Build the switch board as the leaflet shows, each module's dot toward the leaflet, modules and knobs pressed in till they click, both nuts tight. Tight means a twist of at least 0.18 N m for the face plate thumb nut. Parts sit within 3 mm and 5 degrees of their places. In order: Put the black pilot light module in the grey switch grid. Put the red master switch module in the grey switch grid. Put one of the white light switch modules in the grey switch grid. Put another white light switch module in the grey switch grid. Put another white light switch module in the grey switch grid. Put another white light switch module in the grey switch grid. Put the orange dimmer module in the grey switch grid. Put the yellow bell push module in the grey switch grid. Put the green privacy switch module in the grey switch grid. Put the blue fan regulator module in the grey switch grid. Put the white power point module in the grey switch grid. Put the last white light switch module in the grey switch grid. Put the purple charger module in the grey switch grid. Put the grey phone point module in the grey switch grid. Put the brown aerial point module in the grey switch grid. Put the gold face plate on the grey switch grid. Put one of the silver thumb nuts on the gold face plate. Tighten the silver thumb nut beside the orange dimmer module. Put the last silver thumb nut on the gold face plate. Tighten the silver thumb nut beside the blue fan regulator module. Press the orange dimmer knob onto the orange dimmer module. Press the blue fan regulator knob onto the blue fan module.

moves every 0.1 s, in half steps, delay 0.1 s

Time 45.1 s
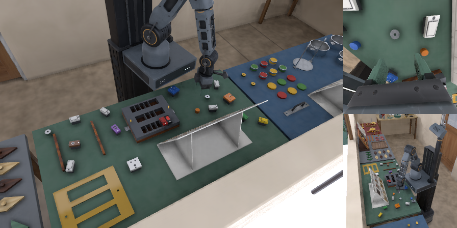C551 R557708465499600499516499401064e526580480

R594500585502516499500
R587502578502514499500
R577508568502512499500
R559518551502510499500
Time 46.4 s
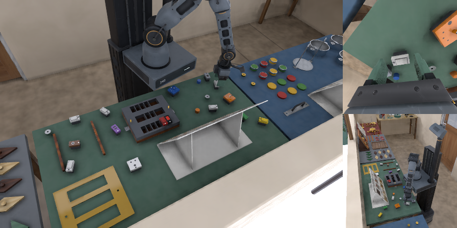C551 R584716489500600500500500400064e545591493

R500518500
R500522500500498500500
R501520502
R500516500
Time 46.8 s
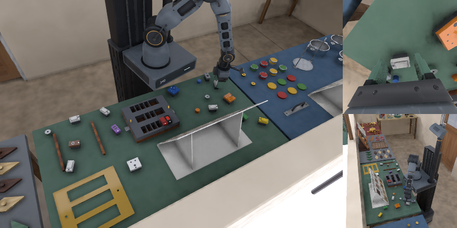C551 R584719489500600500502500400064e547593493

R502510499
hold
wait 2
R498500501500500500472
hold
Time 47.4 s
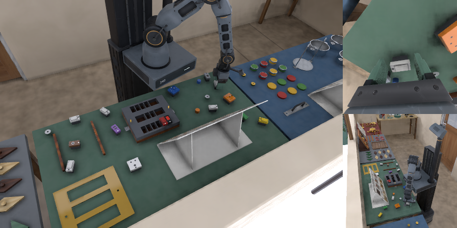C551 R584721489500600500502500400064e549594493

hold
hold
hold
hold
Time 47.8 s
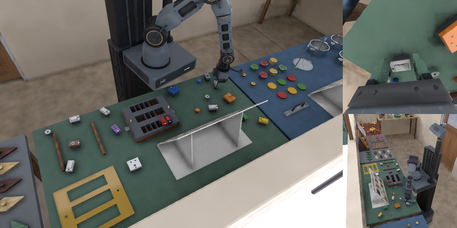C551 R584721489500600500502500400053e549594493

hold
hold
R499494498
R496480495500502500500
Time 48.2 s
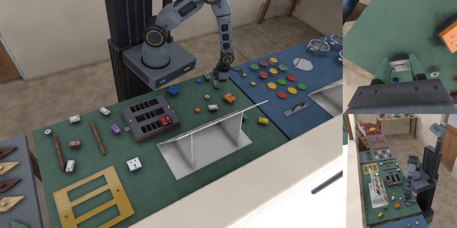C551 R584721489500600500502500400044e549594493

R488460487500512500500
R471438474500526500500
R451430457500542500500
R431434439500560500500
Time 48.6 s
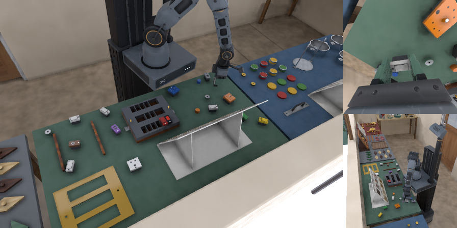C551 R580711485500600500489500401044e542588492

R416450425500574500500
R407468417500580503500
R403484415500584503500
R403496415500586503500
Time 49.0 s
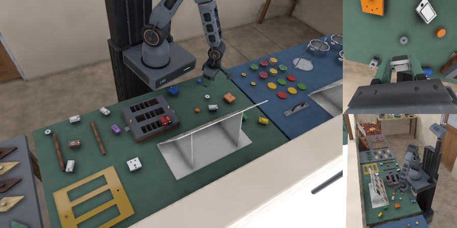C551 R562702469500600501439501421044e525579487

R403502415498586501500
R406502412498586501500
R406500412498586501500
R402500413500586503500
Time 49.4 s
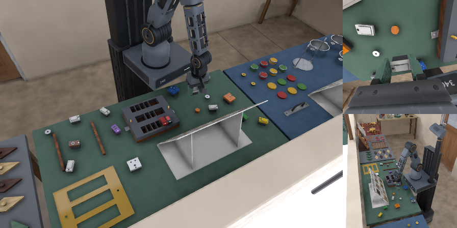C551 R542702450501600501404501473044e515577479

R398498411500584503500
R398498408500584503500
R402498410498586501500
R406498412498586501500
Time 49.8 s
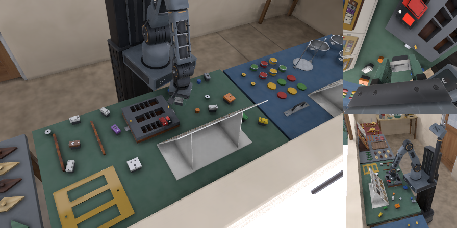C551 R521701432501600501406501534044e506577471

R413500418500580503500
R421500426500570503500
R435504441500558503500
R451512457498544501500
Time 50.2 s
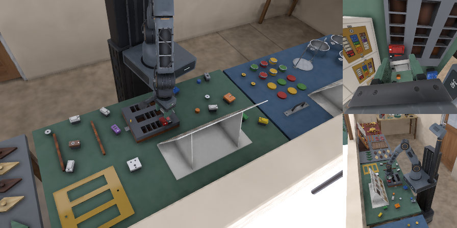C551 R503701415501600500438500579044e499580463

R469518471498528501500
R484518485500514500500
R494514495
R499510498
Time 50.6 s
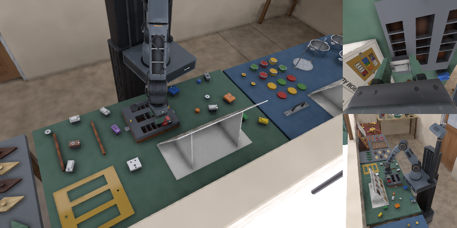C551 R497704410501600500454500589044e495583457

R500506500
hold
hold
R501506502500502500500
R504514502
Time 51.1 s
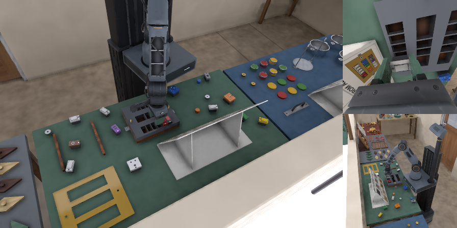C551 R497705410501600500453500589044e495584456

R503522500
R500528500
R500530500
R500530500
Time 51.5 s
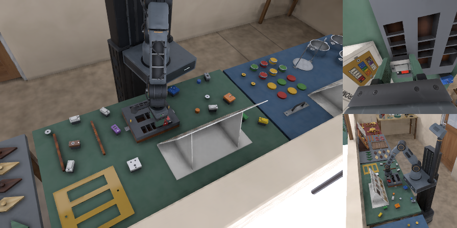C551 R498710410501600500454500589044e496586453

R498530501
R498530501
R498524501
R498520501
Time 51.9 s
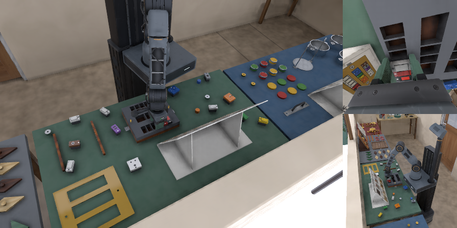C551 R498715410501600500454501589044e496590448

R498514501
R500510500
hold
hold
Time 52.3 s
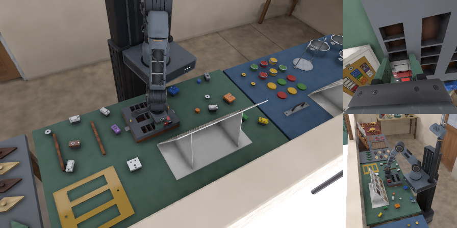C551 R498716410501600500454500589044e496590448

R499506498501500502520
R499504498
R499502498
hold
hold
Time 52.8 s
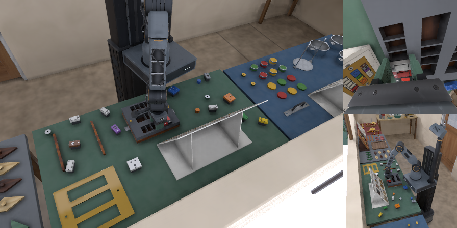C551 R498716410501600500454500589044e496590448

R500496500
R500486500
R501474502
R511466505500496500500
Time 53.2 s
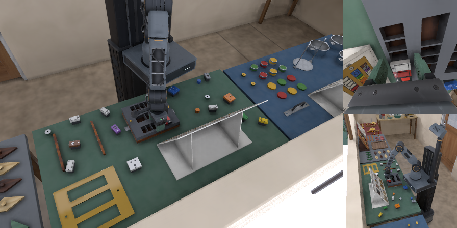C551 R498715410500600500454500589064e496590449

R524462510500490500500
R544472520500480500500
R564486527500468500500
R589498537500458500500
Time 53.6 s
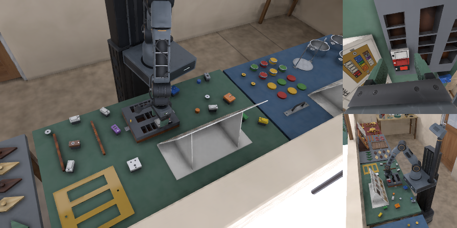C551 R503708412500600500447500585064e498585455

R605502542500452500500
R614500548500450500500
R617500548502448499500
R617498548500446497500
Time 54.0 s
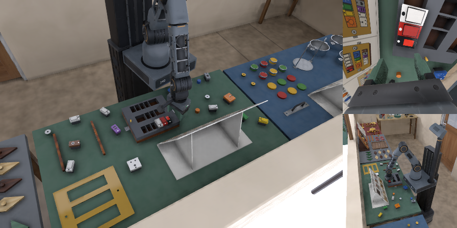C551 R524707421499600500422500563064e509583460

R617498546500446497500
R617498546502448499500
R615500545502450499500
R602502542502454499500
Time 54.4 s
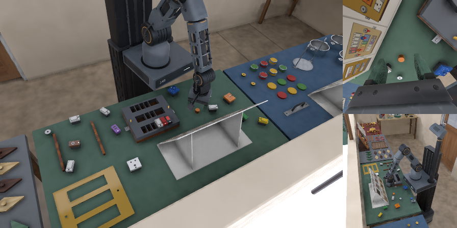C551 R549707431500600500404500528064e521584465

R588508535500460497500
R566522526500470497500
R546534519500480500500
R525536511500488500500
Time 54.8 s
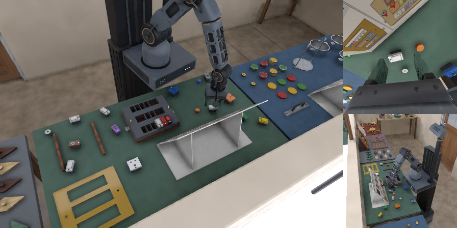C551 R567709439500600500400500499064e531588468

R512532506
R502522503
R500514503
hold
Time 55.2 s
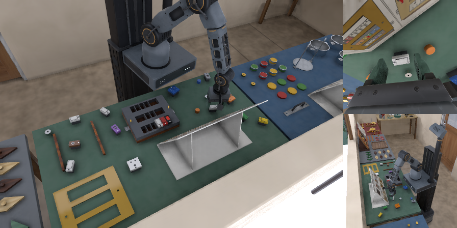C551 R571715441500600500400500494064e537592467

hold
hold
R500508500500498500500
R498518501500496500500
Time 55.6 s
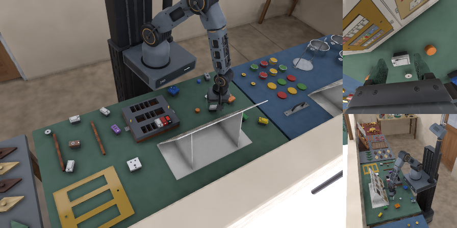C551 R571716441500600500400500494064e537593467

R497522502500496500500
R497520502
R500514503
R503508500
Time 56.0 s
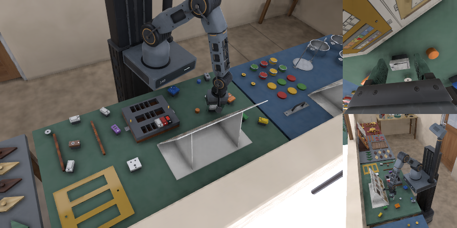C551 R570721442500600500400500492064e539595465

hold
R500502500
hold
hold
R500500500500500500472
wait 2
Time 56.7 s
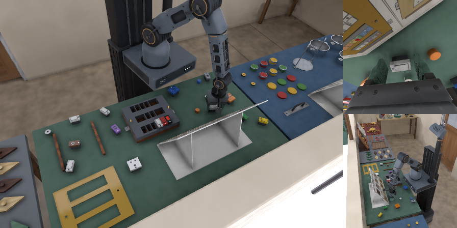C551 R571722442500600500400500492064e540596465

hold
hold
hold
hold
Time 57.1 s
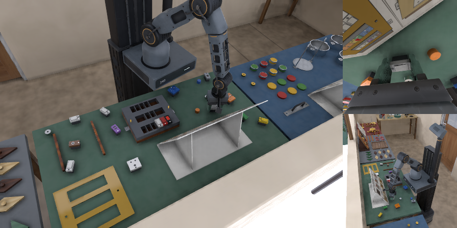C551 R571722442500600500400500492044e540596465

hold
R500498500
R500486500500500500490
R497470500
R486448495500504500500
R472434488500510500500
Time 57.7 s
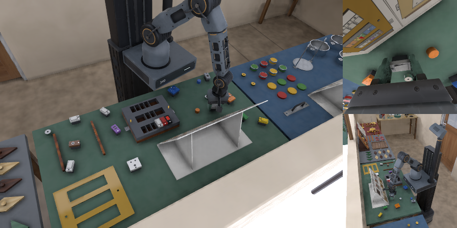C551 R570718442500600500400500492044e538594466

R450430479500522500500
R426438470501532502500
R403456459501542502500
R387476451500548500500
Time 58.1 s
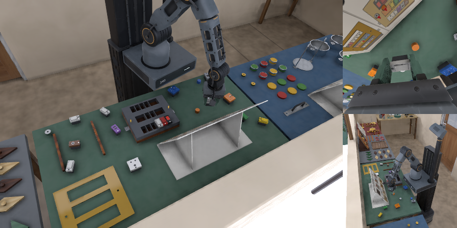C551 R560704437500600500400500507044e526584470

R381490446500552500500
R380498444500552503500
R379504447500552503500
R381504448498552501500
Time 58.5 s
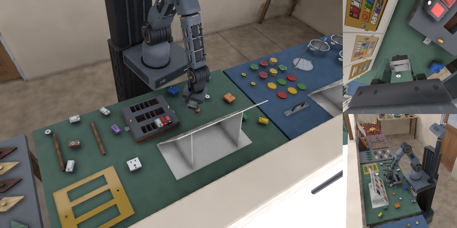C551 R536701426501600501409501542044e512581467

R378504448498552501500
R378502448500552503500
R389502450501546502500
R405502458501540502500
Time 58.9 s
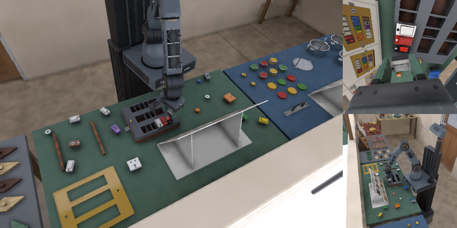C551 R510702415501600500432501573044e501581462

R426508467500532503500
R448516476498524501500
R469518485498512501500
R487516492498506501500
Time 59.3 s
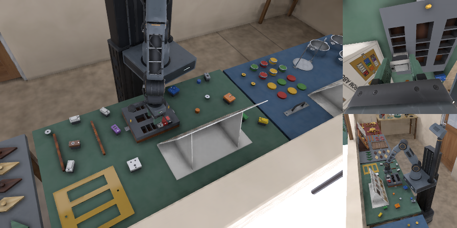C551 R494703408501600500451500587044e494584457

R496512498
R498508501
R498504501
hold
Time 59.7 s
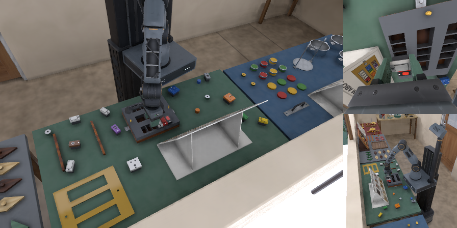C551 R492706407500600499454501589044e493585454

hold
R500506500
R500512500
R500518500
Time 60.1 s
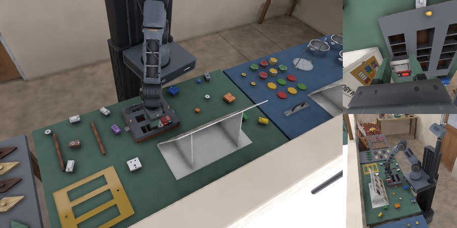C551 R492707408500600500454501589044e493586454

R500524500
R500528500
R499528498
R499532498
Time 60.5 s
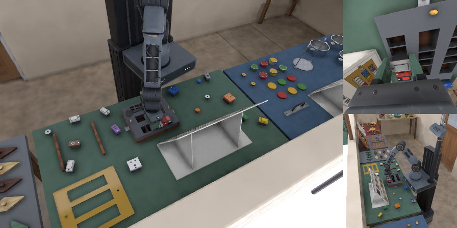C551 R492712408501600500454501589044e493588451

R499528498
R499522498
R499518498
R499510498
